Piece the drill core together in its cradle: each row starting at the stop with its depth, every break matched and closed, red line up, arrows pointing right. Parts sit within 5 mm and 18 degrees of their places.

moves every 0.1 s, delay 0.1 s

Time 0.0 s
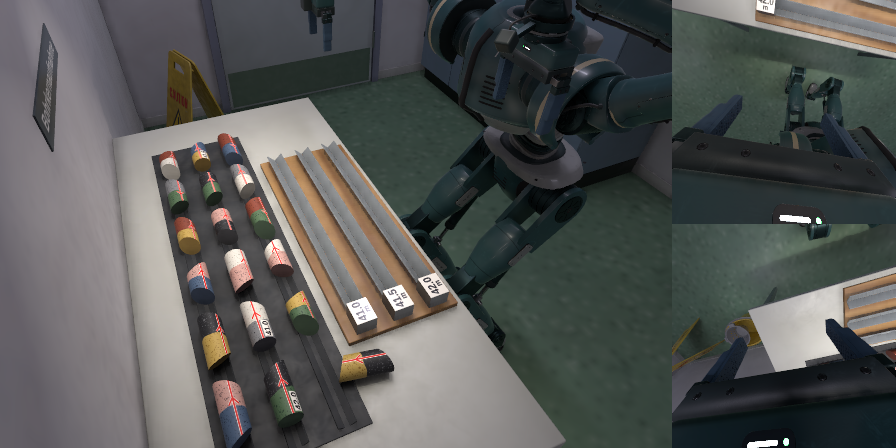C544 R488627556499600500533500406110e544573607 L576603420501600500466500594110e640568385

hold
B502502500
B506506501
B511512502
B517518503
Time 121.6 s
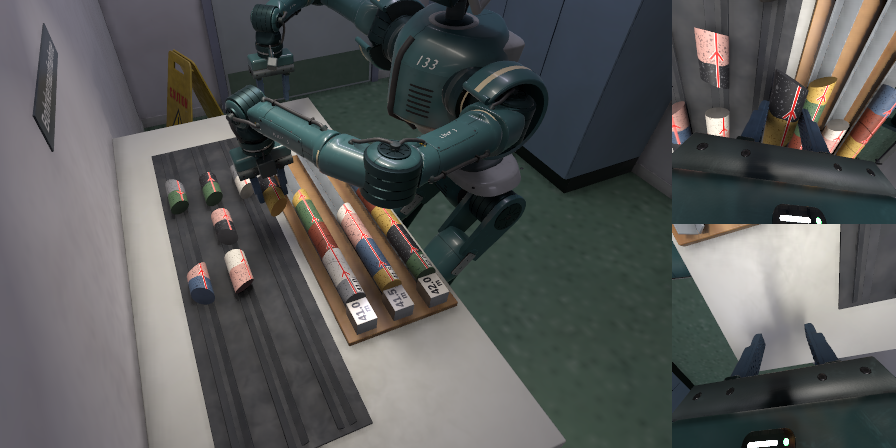C544 R457659535500600500408500461056e487607604 L467659437514599505591485537042e519606385

L514502553504500491500
L511505545503500494500
L508509532
L504509518
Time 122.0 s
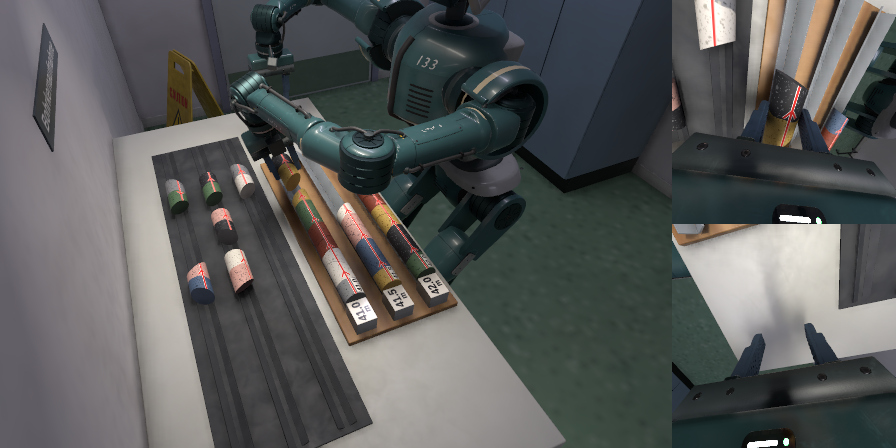C544 R457659535500600500408500461056e487607604 L473662458526596510589472536042e510609396

L502504507
hold
L500499500
hold
L500503499
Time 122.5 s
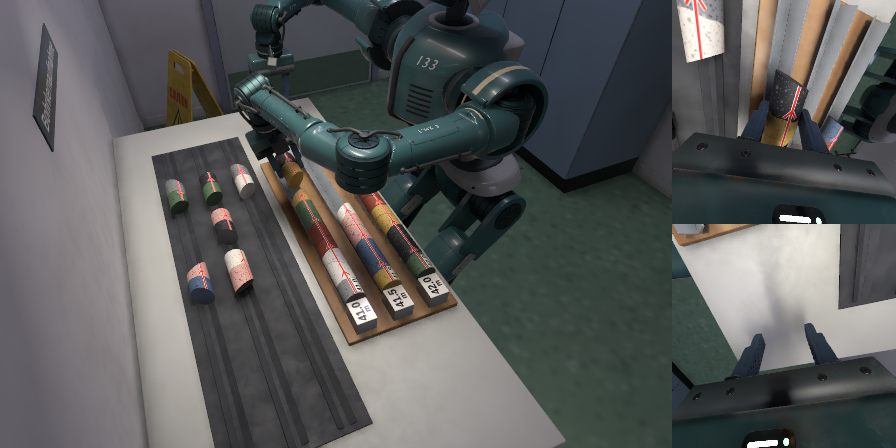C544 R457659535500600500408500461056e487607604 L474663461526596510589472536042e509611398

L500510498
L501516497499500499500
L501516497e500505500
L501514498e500503500
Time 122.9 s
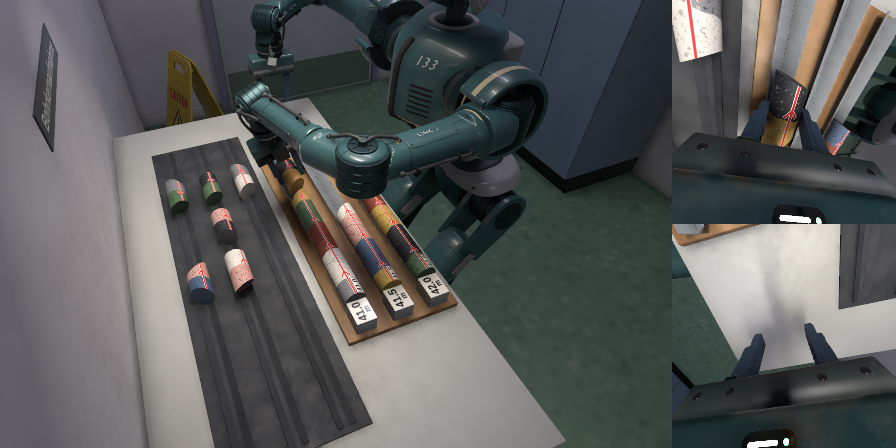C544 R457659535500600500408500461056e487607604 L474669460527596510589472537042e509613398

L501511498499501500500
L501508499
L501506499
L501504498
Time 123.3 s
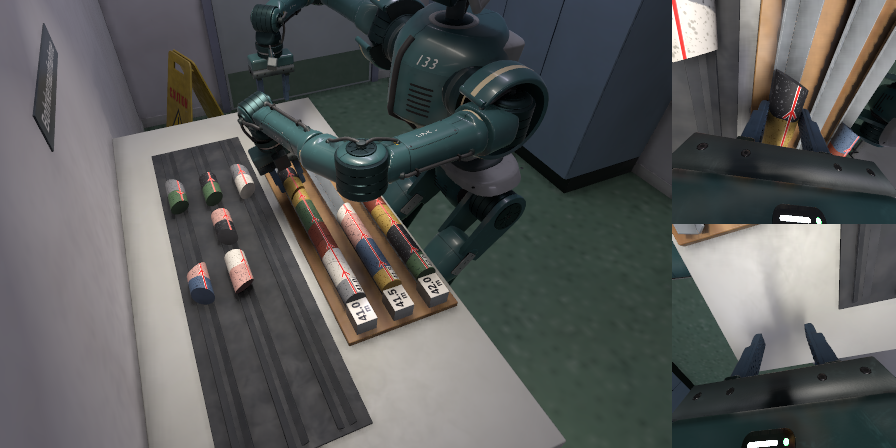C544 R457659535500600500408500461056e487607604 L474673459527596509589472536042e509614398

L500503499
L500502500
hold
hold
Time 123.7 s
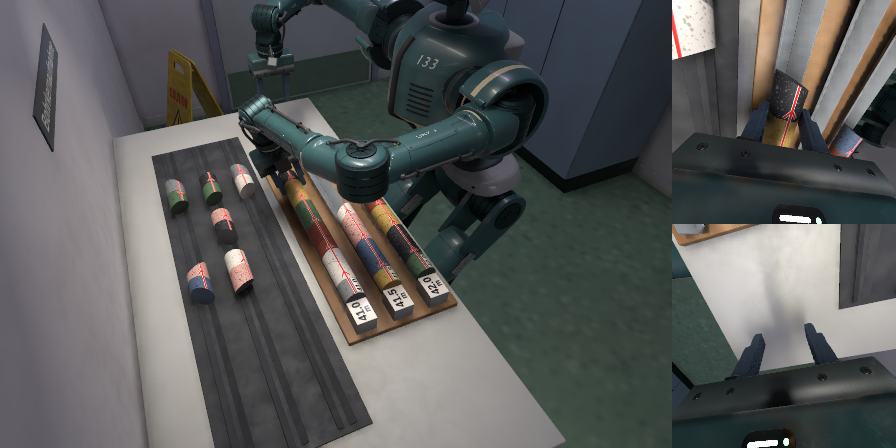C544 R457659535500600500408500461056e487607604 L475675459527596508589472536042e509615398

hold
L500499500
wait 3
L500500500500500500515
hold
L499501500
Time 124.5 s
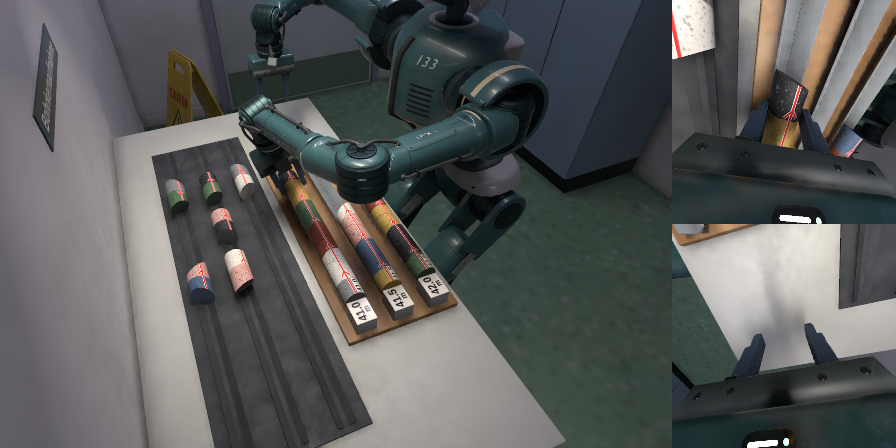C544 R457659535500600500408500461056e487607604 L475675459527596508589472536048e509615398

hold
L499497499
L498487499
L493477496500500501500
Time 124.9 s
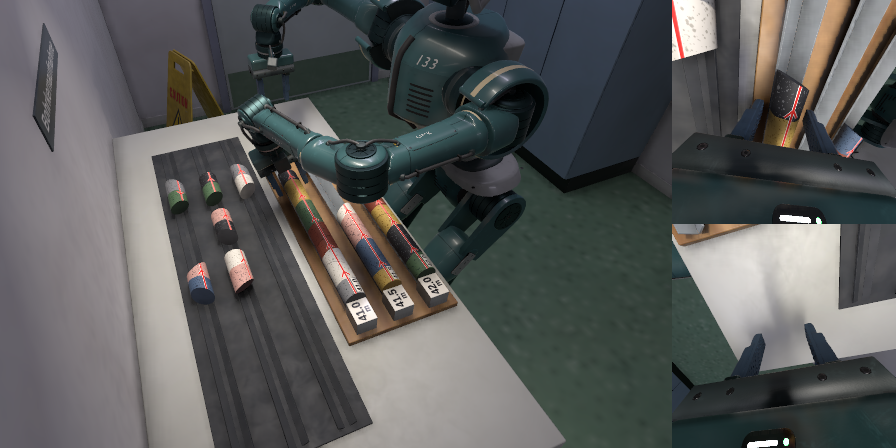C544 R457659535500600500408500461056e487607604 L474672459527596508589472536057e509614398

L485472491499500504500
L479473484497500507500
L474481479496500511500
L472490476495500515500e505485493
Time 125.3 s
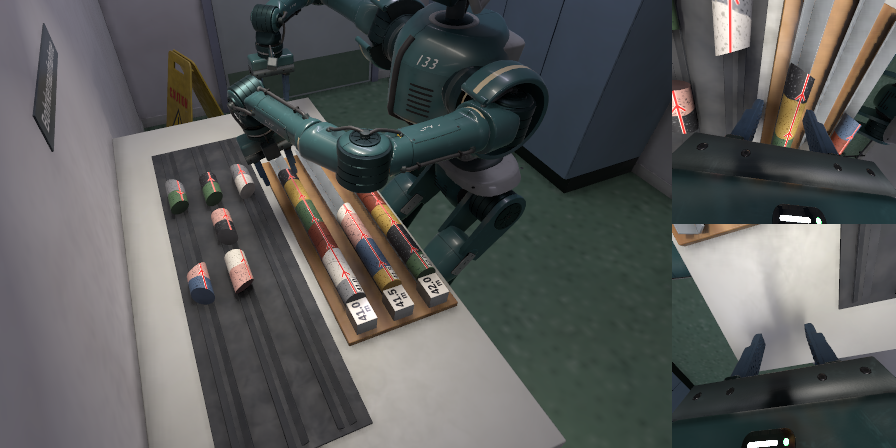C544 R457659535500600500408500461056e487607604 L467663454520598506591480537057e509609398

L471495475494500516500
L471497474493500516500
L471499474494499516500
L471501474494499515500
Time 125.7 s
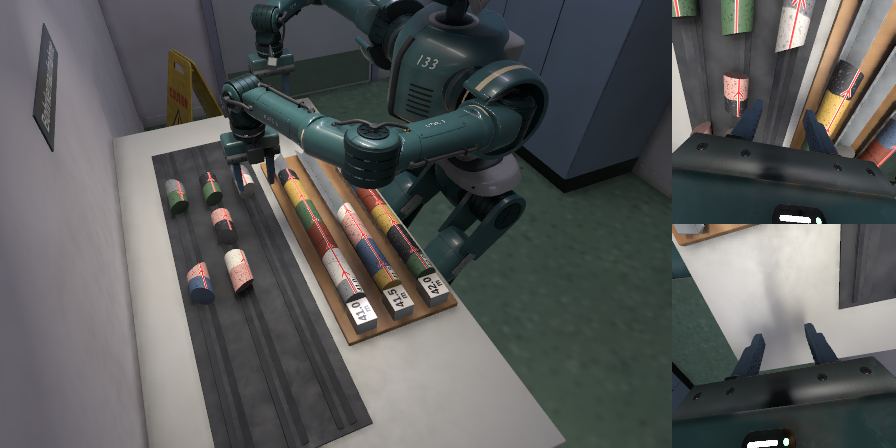C544 R457659535500600500408500461056e487607604 L454661443496600497593504537057e512605395

L471504474494500515500
L474508478495500512500
L481512484497500507500
L488513491
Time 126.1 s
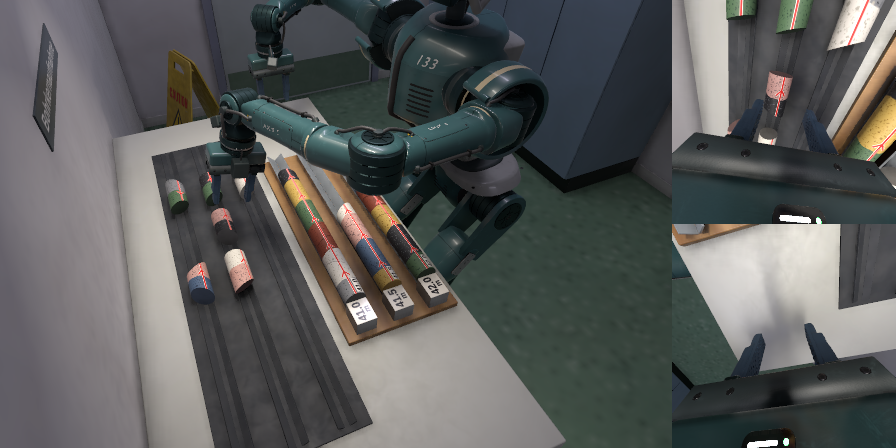C544 R457659535500600500408500461056e487607604 L442664433477597490590525537057e514606392

L495508496
hold
hold
hold
L499506499e499500501
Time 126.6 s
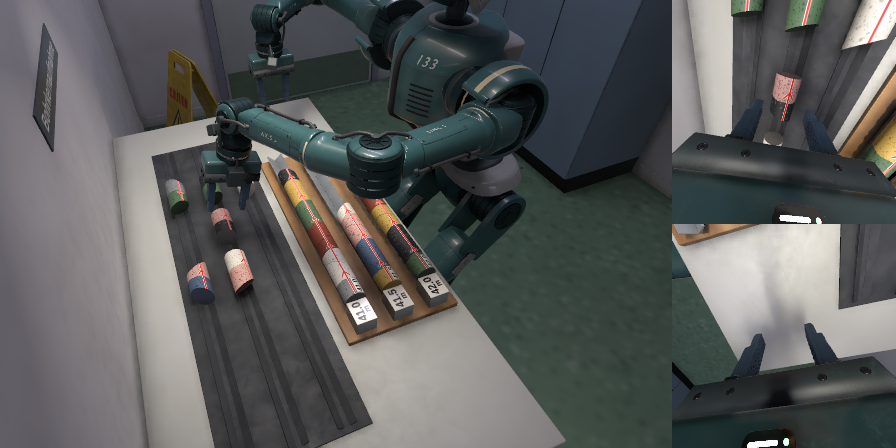C544 R457659535500600500408500461056e487607604 L440666432476597490590526536057e513608392

L497513499e497503503
L495519499500499500500
R500500500 L494523498
L495522497
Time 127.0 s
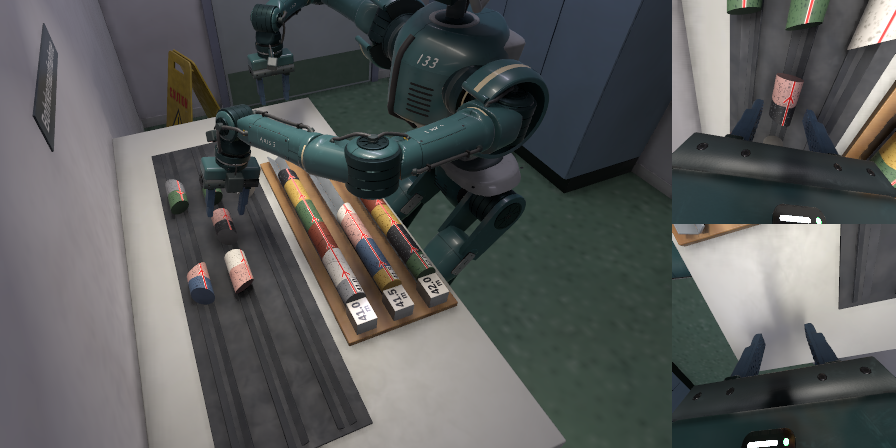C544 R457659535500600500408500461056e487606604 L439671431476597490589526537057e513609393

L496517498
L497511499499500500500
L498508499
hold
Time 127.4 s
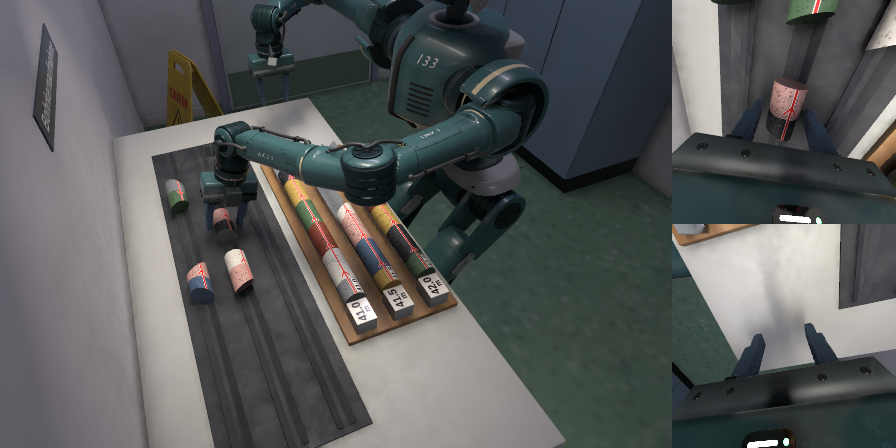C544 R457659535500600500408500461056e487606604 L437678430477597489589526537057e512613394

hold
hold
L500500500500500500460
L500500500500500500460
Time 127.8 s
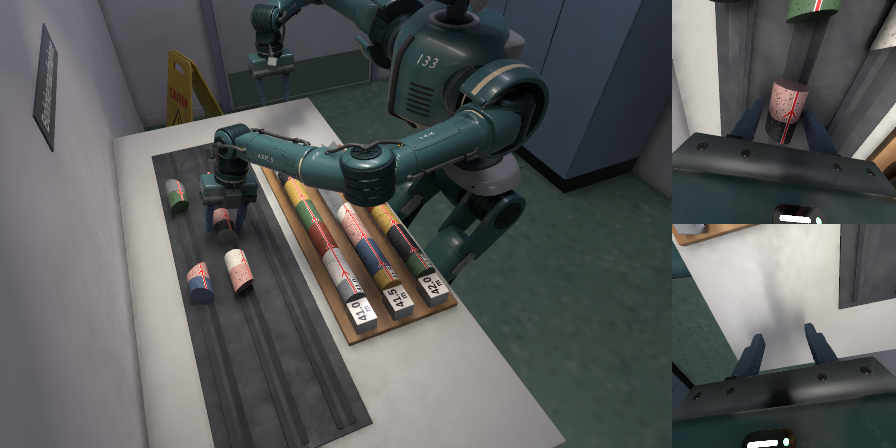C544 R457659535500600500408500461056e487606604 L437679430477597489589526537056e511614395

L500500500500500500460
L500500500500500500460
L500500500500500500490
L500500500500500500490
L500493500500500500490
